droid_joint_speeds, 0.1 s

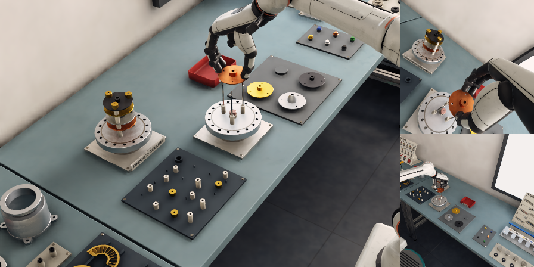R joints 18 -1 90 -9 65 -33, 612 -133 202, 0 -1 -100, 99 -10 0, 53, tips 21 30 176, 34 102 177, 9 106 178, -14 61 80, -31 59 73. Torso joints 335. Base. Camera 3 968 1079, 41 -63 -66, -86 -51 -5

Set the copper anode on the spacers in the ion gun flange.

[0.00, -0.06, 0.13, 0.09, -0.17, -0.03, 0.72, 0.000, 0.000, 0.000, 0.000, 0.000, 0.000, 0.000, 0.000, 0.000, 0.000, 0.000, 0.000, 0.000, 0.000, 0.000, 0.001, 0.000, 0.000, 0.00]
